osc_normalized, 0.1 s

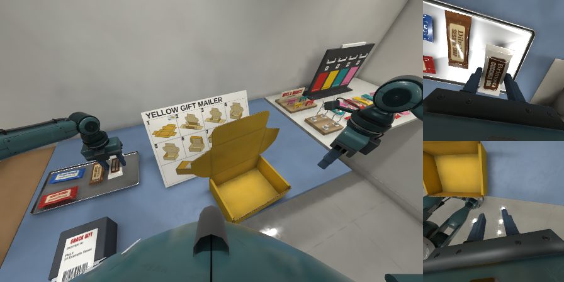R 380 -332 213, 0 14 -99, 64 -76 -11, 36. L 474 385 65, 0 -1 -100, 35 -94 0, 49. Base. Head 0 45. Camera 111 0 560, 71 0 -71, 0 -100 0

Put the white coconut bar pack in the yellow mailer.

[0.000, 0.000, 0.000, 0.000, 0.000, 0.000, 0.35, -0.070, -0.106, 0.081, 0.000, 0.000, 0.007, 0.22, 0.000, 0.000, 0.000, 0.000, 0.000]
